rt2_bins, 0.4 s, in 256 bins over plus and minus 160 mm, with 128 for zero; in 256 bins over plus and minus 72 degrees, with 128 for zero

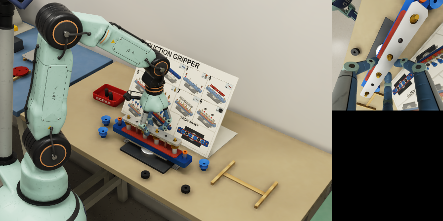R 329 -33 961, -2 0 -100, 97 26 -2, 35, tips 0 -31 147, 19 12 145, -20 12 145. Base. Camera -428 -1112 1966, 49 65 -58, 81 -59 2

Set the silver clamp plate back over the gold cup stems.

0 128 128 120 128 128 128 219 128 129 127 128 128 128 128 128 128 128 128 128
